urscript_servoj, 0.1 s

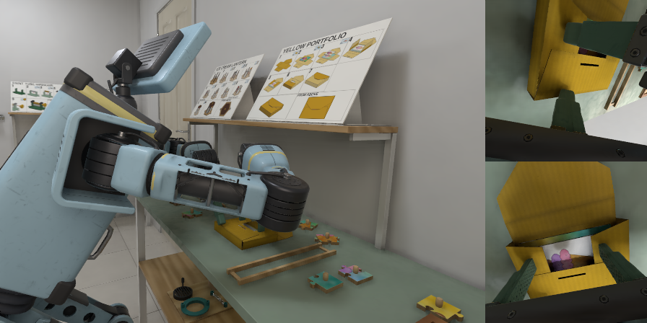R joints 109 39 -74 113 -98 100 -108, 473 -156 38, 0 1 -100, 0 -100 -1, 95. L joints 114 16 -89 114 76 -57 99, 392 -113 42, 0 -59 -81, 0 -81 59, 0. Torso joints 305. Base. Camera -9 -869 355, 52 84 -15, 85 -53 3
servoj([1.8946, 0.6734, -1.2913, 1.9723, -1.7177, 1.7446, -1.8852]) # right
rq_move(36) # right
servoj([1.9896, 0.2854, -1.5567, 1.9916, 1.3192, -0.9863, 1.7280]) # left
rq_move(255) # left
set_torso([0.305])
set_base([0.000, 0.000, 0.0000])

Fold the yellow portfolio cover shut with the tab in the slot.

servoj([1.9096, 0.6642, -1.2830, 1.9477, -1.7047, 1.7552, -1.8996]) # right
servoj([1.9826, 0.2797, -1.5691, 1.9795, 1.3097, -0.9887, 1.7268]) # left
set_base([0.000, 0.000, -0.0001])
